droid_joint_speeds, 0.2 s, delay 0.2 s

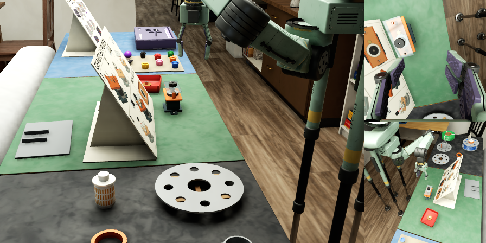R joints -46 113 61 122 55 100 19, 534 -135 204, 0 0 -100, -97 25 0, 70. Torso joints 617. Base. Camera 707 1137 549, -10 -90 -41, -99 10 1

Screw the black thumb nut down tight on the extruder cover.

done
